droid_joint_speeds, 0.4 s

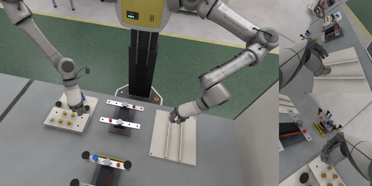R joints 88 59 -131 112 1 -26 113, 599 -194 129, 0 0 -100, 88 47 0, 9, tips 16 37 133, 25 63 135, 6 61 135, -11 46 60. L joints 36 74 -54 117 87 -43 -27, 540 295 134, 0 0 -100, -37 93 0, 40, tips 14 -23 134, 26 -79 135, 7 -79 135, -11 -43 71. Torso joints 883. Base. Camera 968 138 860, -59 -8 -80, -20 98 5

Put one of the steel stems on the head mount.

[0.13, -0.49, 0.17, 0.14, 0.59, -0.61, 0.09, 1.00, 0.000, 0.000, 0.000, 0.000, 0.000, 0.000, 0.000, 0.000, 0.000, 0.000, 0.000, 0.000, -0.01, 0.00, 0.00, 0.00, 0.00, 0.00, 0.00, 0.62, 0.000, 0.000, 0.000, 0.000, 0.000, 0.000, 0.000, 0.000, 0.000, 0.000, 0.000, 0.000, 0.004, 0.000, 0.000, 0.000]
